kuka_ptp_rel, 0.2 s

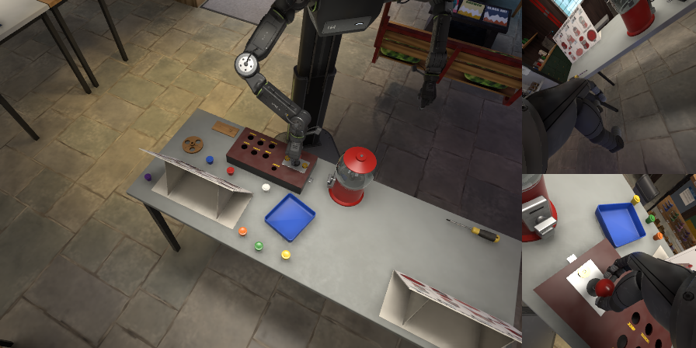R joints 40 49 -72 92 41 -66 78, 458 -259 920, -33 18 -93, 81 -45 -37, 35, tips 12 15 104, 20 63 105, 5 63 105, -8 34 48, -18 35 43. L joints -50 65 7 114 48 -22 5, 308 374 952, 0 0 -100, -94 35 0, 33, tips 13 -8 92, 13 -70 93, 5 -37 62, -8 -34 55, -18 -33 50. Torso joints 940. Base. Camera 1244 -587 2090, -53 11 -84, 21 98 0

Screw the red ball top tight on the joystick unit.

R: PTP_REL {A1 3.60, A2 0.79, A3 -4.35, A4 -1.53, A5 7.47, A6 6.94, A7 -27.01}
R: GRIP(35.5)
L: PTP_REL {A1 -0.06, A2 -0.01, A3 0.05, A4 0.02, A5 -0.01, A6 0.01, A7 0.00}
L: GRIP(33.1)
